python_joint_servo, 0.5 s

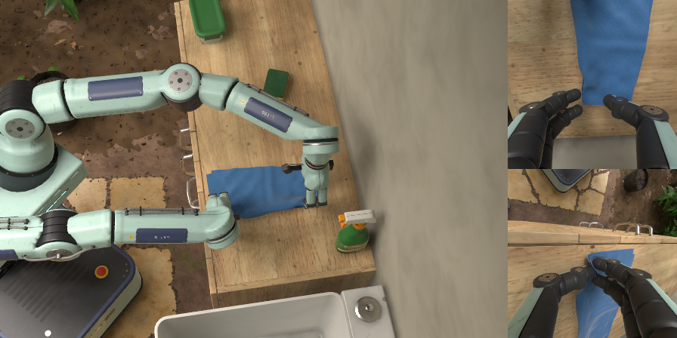R joints -42 99 -21 16 -116 -94 107, 540 390 851, -30 39 -87, -64 59 48, 0, tips 0 -6 173, 15 9 176, -15 9 176. L joints 44 68 63 42 -109 106 -85, 705 573 897, 0 0 -100, -71 71 0, 36, tips 0 30 177, 15 -28 178, -15 -28 178. Torso joints 527. Camera 1002 -119 2509, -25 36 -90, 81 59 1
right.servo_j([-0.735, 1.734, -0.369, 0.276, -2.016, -1.634, 1.862])
right.gripper.move(0.000)
right.move_thumb(0.000, -0.006, 0.173)
right.move_index(0.015, 0.009, 0.176)
right.move_middle(-0.015, 0.009, 0.176)
left.servo_j([0.763, 1.185, 1.105, 0.728, -1.908, 1.852, -1.492])
left.gripper.move(0.036)
left.move_thumb(0.000, 0.030, 0.177)
left.move_index(0.015, -0.028, 0.178)
left.move_middle(-0.015, -0.028, 0.178)
torso.move(0.527)

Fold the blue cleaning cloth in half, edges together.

right.servo_j([-0.734, 1.736, -0.368, 0.271, -2.016, -1.637, 1.865])
right.move_thumb(0.000, 0.014, 0.162)
right.move_index(0.015, -0.010, 0.167)
right.move_middle(-0.015, -0.009, 0.168)
left.servo_j([0.869, 1.130, 1.127, 0.882, -1.878, 1.824, -1.441])
left.gripper.move(0.063)
left.move_thumb(0.000, 0.044, 0.177)
left.move_index(0.015, -0.043, 0.178)
left.move_middle(-0.015, -0.043, 0.178)
